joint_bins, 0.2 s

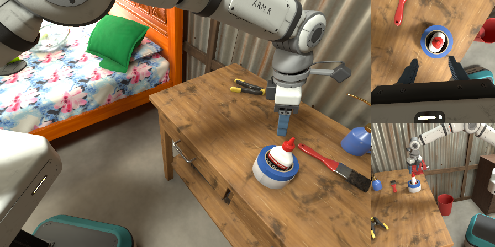R joints -31 57 56 -12 58 50, 721 355 205, 24 -6 -97, -23 -97 1, 62. Torso joints 530. Camera 522 -34 556, -10 69 -72, 99 17 3

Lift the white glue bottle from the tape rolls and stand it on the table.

129 130 126 129 127 127 129 128
